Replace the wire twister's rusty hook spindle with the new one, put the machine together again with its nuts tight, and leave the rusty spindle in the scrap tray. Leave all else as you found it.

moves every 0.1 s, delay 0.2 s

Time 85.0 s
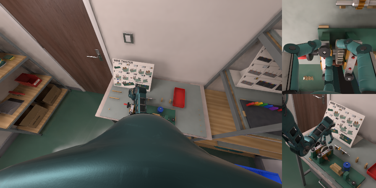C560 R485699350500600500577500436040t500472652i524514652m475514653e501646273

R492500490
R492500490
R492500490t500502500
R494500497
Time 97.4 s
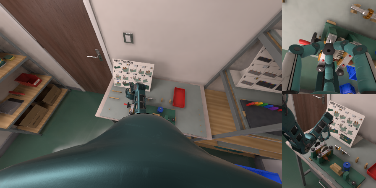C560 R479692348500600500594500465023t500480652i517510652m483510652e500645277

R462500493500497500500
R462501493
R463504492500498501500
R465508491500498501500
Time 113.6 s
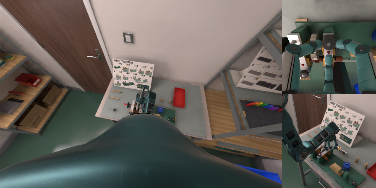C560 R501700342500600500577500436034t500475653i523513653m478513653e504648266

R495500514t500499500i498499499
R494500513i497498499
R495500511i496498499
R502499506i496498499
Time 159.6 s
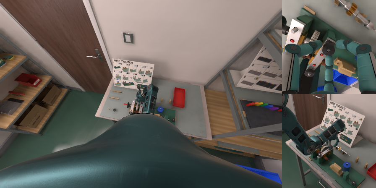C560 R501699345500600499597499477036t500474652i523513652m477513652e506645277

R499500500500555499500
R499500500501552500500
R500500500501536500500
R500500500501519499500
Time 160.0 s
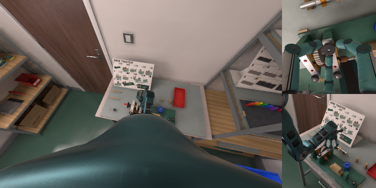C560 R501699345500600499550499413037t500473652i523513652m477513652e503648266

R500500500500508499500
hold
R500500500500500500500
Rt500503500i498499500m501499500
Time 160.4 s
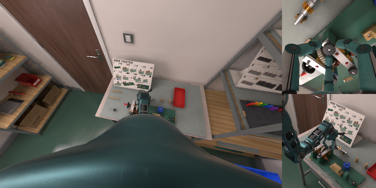C560 R501699345500600500516500401037t500473652i523513652m477513652e502649262

Rt500505500i497498500m503498500
Rt500505500
Rt500505500i497498500m503498500
Ri496498500m503498500
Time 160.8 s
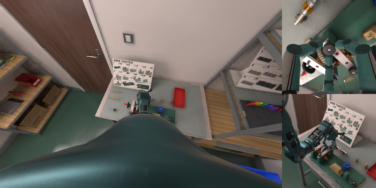C560 R501699345500600500516500401032t500477652i521512652m479512652e502649262

Rt500500499m503498501
Rt500501499i499500500m499500500
Rt500513494i486492492m514492492
Rt500525488i473484482m527484482
Rt500532481i465479472m535480472
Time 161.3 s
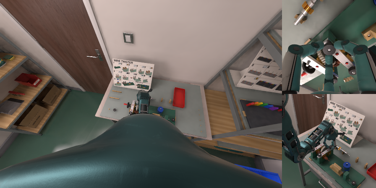C560 R501699345500600500516500401026t500479652i519511652m481511652e502649262

R500499500500497500500m535480472
R499499499500481500500t500528482i467481474m534480473
R499500499500464500500t500527484i469482476m532481476
R499500499500456500500t500526485i470483478m531482477
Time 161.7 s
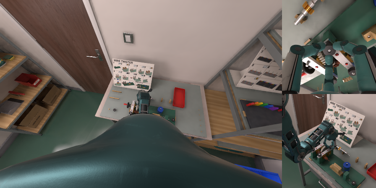C560 R501699345500600500521500402021t500482651i516509651m482510651e502648262

R500500498499454500500t500525485
R500500498499454500500
R500500498499453501500t500525486i471483479m531482478
R501499498499454501500
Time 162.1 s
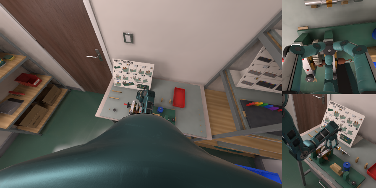C560 R501699345501600500575499434021t500482651i516509651m482510651e504648267

R501499499499454500500
R501500499500454500500
R501499499500457500500t500519490i477487486m524486485
R501499500499474500500t500506497i492495496m509495496
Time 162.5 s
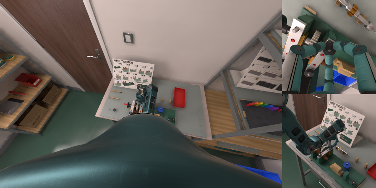C560 R501699345500600500600500498021t500482651i516509651m482510651e507644278

R501499500499491500500t500499500i501500500m499500500
Rt500499500
R501500500t500499500i501501500m499501500
Rt500499500i501501500m499501500
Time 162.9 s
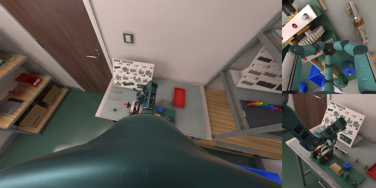C560 R501699345500600500595500530025t500480652i518510652m481511652e507642285

Rt500497500i503502500m497502500
Rt500497499
Ri501501499m499501499
Rt500498500i501501500m499500500
R500500500500503500500t500498501i502501501
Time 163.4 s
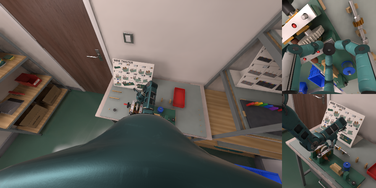C560 R501699345500600500596500530031t500477652i521512652m478513652e507642285

R500500500500522500500t500498501m499501501
R500500500500543499500t500498501
R500500499500553500500
R500500499501555500500
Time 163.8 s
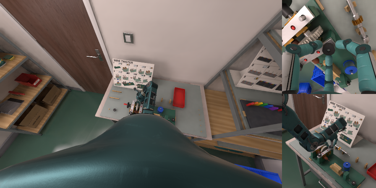C560 R501699345500600500599500517035t500474652i522513652m477513652e507642283

R499500499501555500500
R499500499501554500500
R499500500501554499500
R499500501501551499500
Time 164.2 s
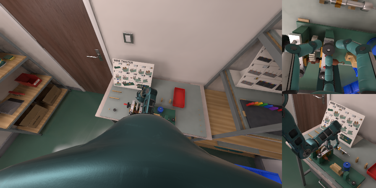C560 R501699345500600499580499440036t500473653i523513652m477513652e505647270

R500499501501536500500
R500499500501520500500
R500500500500509500500
hold
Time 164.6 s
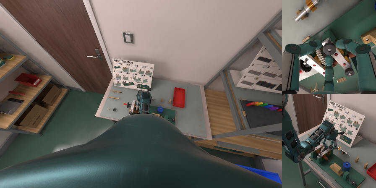C560 R501699346500600500523500403036t500473653i523513652m477513652e502648263

R500500500
Rt500503500i498499500m502499500
Rt500505500i496498500m503498500
Rt500506500
Rt500505500i496498500m503498500
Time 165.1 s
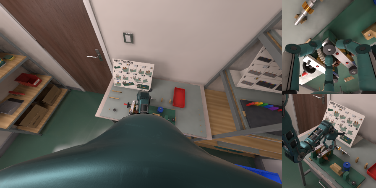C560 R501699345500600500515500401036t500474653i522513652m477513652e502648262

Ri499499500m503498500
Rt500501500m503498501
Rt500507497i492495496m506496497
Rt500516493i481489490m517490491
R500500500500497500500t500520490i475486485m522487486
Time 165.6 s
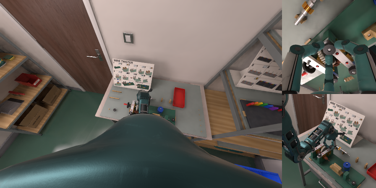C560 R501699345500600500515500401026t500480653i520511653m481511653e502649262

R500500500500481500500t500517491i478487487m519489488
R500500499500464500500t500516492i480488489m519489489
R500500499500455500500t500513494i483490491m516491491
R500500499500454500500t500515493i482489490m518490490
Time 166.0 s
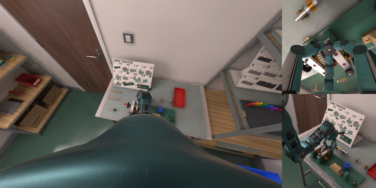C560 R501699345500600500534500406022t500482652i517510652m482510652e502648263

R500500500500454500500t500516491i480488488m519489488
R500501500499454500500t500518491i478487487m521488487
R501501500499454500500t500517491
R501500500500454501500t500519491i477486486m523487486
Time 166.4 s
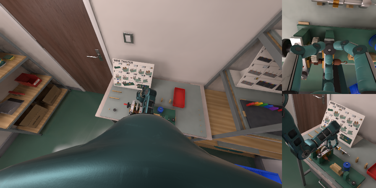C560 R501699345501600500586499449022t500482652i517510652m482510651e505647270

R501500500500454500500t500519490i476486485m523487485
R501500500499457500500
R501500501499473500500
hold
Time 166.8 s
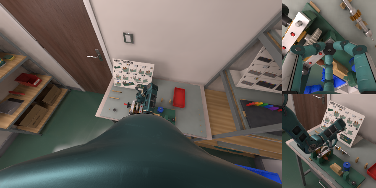C560 R501699345500600501599500515022t500482652i517510652m482510651e507643281

hold
hold
Rt500510496i488493494m512493494
Rt500501500i499500500m501500500
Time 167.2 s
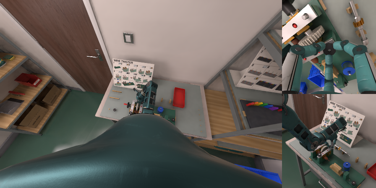C560 R501699345500600500595500530022t500482652i517510652m482510651e507641286

Rt500499500i501500500m499500500
Rt500499500i501501500m499501500
Rt500498499i501501499m499501499
Rt500498499i502501499m498501499
Rt500494499i504503500m496502500
Rt500494500m496502501
Rt500496501i503502501m498501501
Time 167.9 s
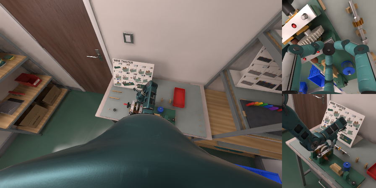C560 R501699345500600500596500530028t500478652i519511651m480512651e507641286

hold
R500500499500512500500
R500500499500534500500
R500500499500549500500
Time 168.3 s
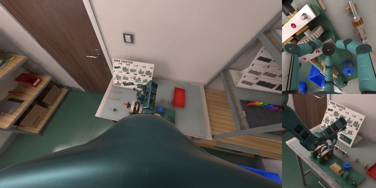C560 R501699345500600500596500530037t500473652i523513652m477514652e507641286

R500500499500553500500
R500500499501554499500
R499500500501555499500
R499500500501555500500
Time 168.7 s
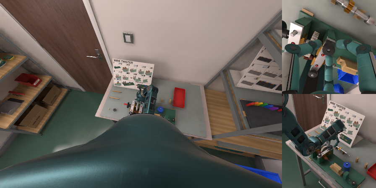C560 R501699345500600499595499468037t500473653i523513652m477513652e506645275

R500500500501554500500
R500500500501544500500
R499499501501528499500
R499500500500513499500
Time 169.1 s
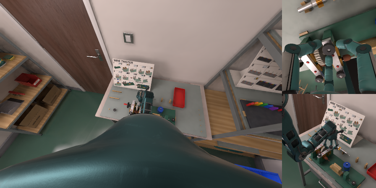C560 R502699345500600499541499409037t500473653i523513652m477513652e503648264

R499500500500504500500
R500500500500501500500
hold
R500500500t500505500i496498500m504498500
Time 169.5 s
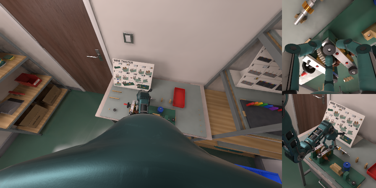C560 R501699345500600500516500401037t500473653i523513652m477513652e502649262

hold
Rt500505500i496498500m504498500
Rt500505500i496498500m504498500
Rt500501500i499500500m501499500
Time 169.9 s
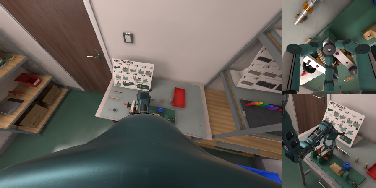C560 R501699345500600500515500401031t500476653i521512652m479512652e502649262

Rt500508496i489494495m510494495
Rt500515492i480488488m519489489
Rt500516492i478487487m521488488
R500499500500496500500t500518491i476486485m522487486
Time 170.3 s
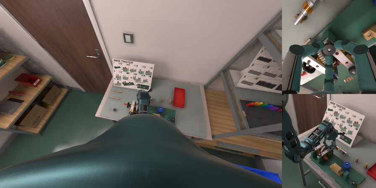C560 R501699345500600500515500401024t500481652i519511652m482510652e502648263

R500497500501488500500t500519490i475485484m524486485
R500497501500478500500m524486484
R500497501500467500500t500521488i473485482m526485482
R500497501500460500500t500524487i470483479m529483480
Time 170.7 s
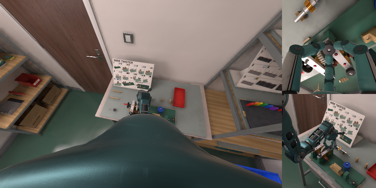C560 R501699345500600500527500404023t500481651i518510651m483510651e502648262

R500498500500458500500t500526484i467481475m532482476
R500500500500458501500t500528483i466480473m534480474
R500500500499458501500
R500500500499458500500t500527483
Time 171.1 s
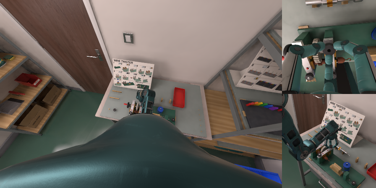C560 R501698346501600500576500435022t500482651i517510651m483510651e504647268

R500500500499458500500
R500500500500458500500
R501500500500458500500t500528483i466480473m534480473
R501500500499467500500i465480472m535480472
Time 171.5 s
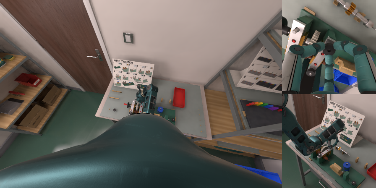C560 R501698345500600500600500492022t500482651i517510651m483510651e506645278

R500500500499484500500
hold
Rt500526484i467481474m533481474
Rt500520489i473484482m527484482
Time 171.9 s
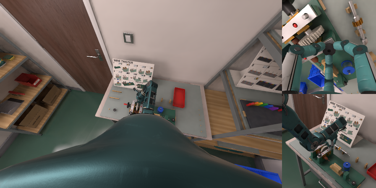C560 R501698345500600500595500530022t500482651i517510651m483510651e507642285

Rt500519490i474485483m525485483
Rm526485483
R501501500t500520489
hold
hold
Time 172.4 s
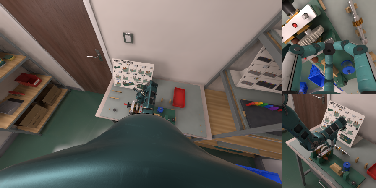C560 R501698345500600500596500530022t500481651i517510651m483510651e507641285

hold
R501497500500502500500
R501493500500505500500
R500491499500508500500
R500490499500510500500t500524487i471483479m529483479
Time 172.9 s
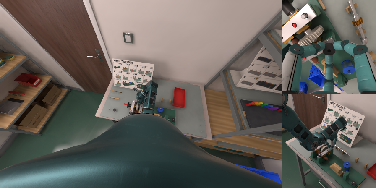C560 R501698345500600500596500529022t500481651i517510651m483510651e507642285

R496490498500510500500t500523488i471483480m528483480
R490491497500509500500t500520489i474485482m526484482
R477493495500507500500i474485483m526485483
R466496493500504500500m525485483
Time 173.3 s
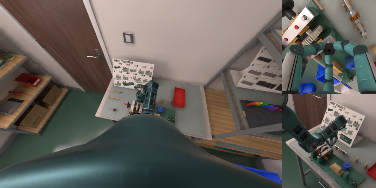C560 R501694345500600500599500515022t500481651i517510651m483510651e507643283

R459498491
R458500490500499500500
R458501489500498501500
R459500489500498501500
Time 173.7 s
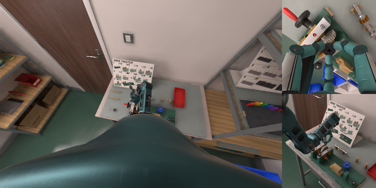C560 R488692342501600500600499508022t500481651i517510651m483510651e503645278

R459500489500498501500t500522488i472484481m527483481
R458500490500497500500t500520489i474485482m526484482
R458500490500497500500t500522488i472484481m527483481
R458500490500498501500t500521489i473484482m526484482
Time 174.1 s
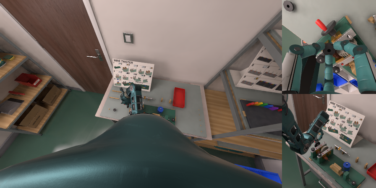C560 R470692337500600500599500511022t500481651i517510651m483510651e497646275

R459503489500498501500t500520489i474485482m525484482
R459507489500497501500t500522488i473484481m527483481
R459510490500497501500t500525486i469482477m530481477
R460512491500498501500t500528483i466480473m533480473
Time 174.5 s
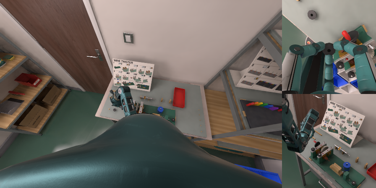C560 R452692332501600500599499515022t500481651i517510651m483510651e492646274

R461514491500498501500t500529482i465479471m535479471
R462516491500498500500m534479471
R465521493500498500500m534479472
R469527494500498501500
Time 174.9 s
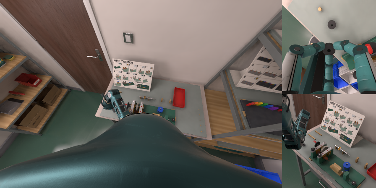C560 R434698327501600499598500519022t500481651i517510651m483510651e486644275

R477533495i465479471m534479471
R486536496i465479471m534479471
R494531498501500501500i465479471m534479471
R499524500t500530481i465479471m534479472
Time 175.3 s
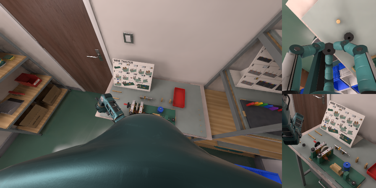C560 R421709324501600499598499521021t500481651i517510651m484510651e479642278

R501518501i465479471m534479472
R501513501t500528482i467480473m532480474
R501509500t500525485i470481477m529481478
R500506500t500522488i474484482m524484483
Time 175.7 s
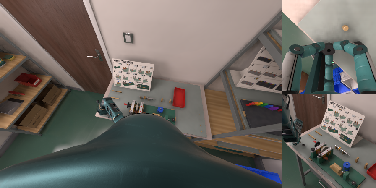C560 R419721324501600500598499521021t500481651i517510651m484509650e476640280

R500503500i474483482m525483483
Ri473483481m525483482
Ri473483481m526483482
Ri474483481m525483482
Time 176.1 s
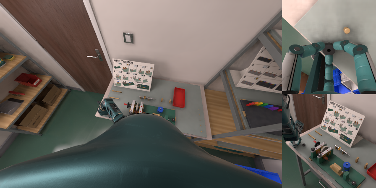C560 R419723324500600500598500521022t500481651i517510651m484509650e475639281

Rt500518491i479487487m520486487
Rt500506498i493495497m507495497
Rt500499500i501500500m499500500
Rt500499500
Rt500498500i501501500m499501500
Rt500498500i501501500m499501500
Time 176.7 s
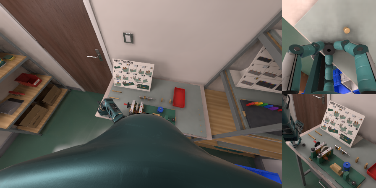C560 R419723324500600500598500521025t500479652i519511652m482510651e475639281

Rt500496500i503502500m497502500
hold
hold
Rt500498500i502501500m498501500
R500499501i502501501m498501501
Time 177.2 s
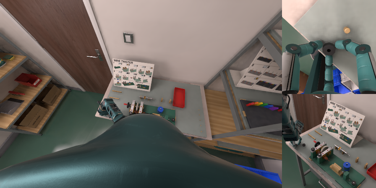C560 R419724324500600500598500521033t500475652i522513652m479512651e475639281

R500493501t500498501i502501501m498501501
R500487500m498501501
R500490499
hold
hold
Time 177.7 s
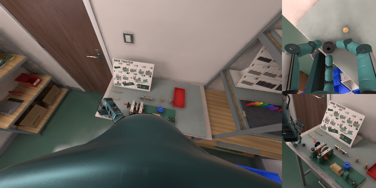C560 R419721324500600500598500521038t500472653i524514652m477513652e476640280

hold
hold
hold
R502491500500503500500
R504482500500507500500
